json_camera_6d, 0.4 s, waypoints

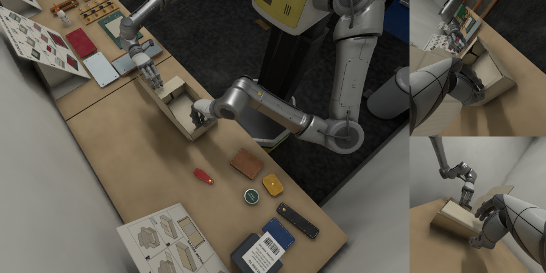R -207 -234 960, 39 83 40, 33 28 -90, 54, tips 13 16 134, 25 86 136, 7 86 135, -11 86 131. L -8 -59 867, -13 56 82, 70 64 -32, 5, tips 16 -36 134, 25 -58 136, 7 -58 135, -12 -55 132. Base. Camera 1654, -5 -40 -91
{"right": {"position": [-0.207, -0.234, 0.960], "rotation": [0.860, -0.485, 0.160, 0.326, 0.280, -0.903], "gripper": 0.054, "thumb": [0.013, 0.016, 0.134], "index": [0.025, 0.086, 0.136], "middle": [0.007, 0.086, 0.135], "ring": [-0.011, 0.086, 0.131]}, "left": {"position": [-0.008, -0.059, 0.867], "rotation": [0.701, -0.531, 0.475, 0.700, 0.638, -0.320], "gripper": 0.005, "thumb": [0.016, -0.036, 0.134], "index": [0.025, -0.058, 0.136], "middle": [0.007, -0.058, 0.135], "ring": [-0.012, -0.055, 0.132]}, "base": [0.000, 0.000, 0.000]}

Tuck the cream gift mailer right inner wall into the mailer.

{"right": {"position": [-0.187, -0.212, 0.950], "rotation": [0.861, -0.483, 0.159, 0.325, 0.281, -0.903], "gripper": 0.055, "thumb": [0.013, 0.016, 0.134], "index": [0.025, 0.086, 0.136], "middle": [0.007, 0.086, 0.135], "ring": [-0.011, 0.086, 0.131]}, "left": {"position": [-0.008, -0.059, 0.867], "rotation": [0.701, -0.531, 0.475, 0.700, 0.638, -0.320], "gripper": 0.000, "thumb": [0.020, -0.068, 0.121], "index": [0.021, -0.040, 0.127], "middle": [0.006, -0.049, 0.131], "ring": [-0.012, -0.053, 0.132]}, "base": [0.000, 0.000, 0.000]}
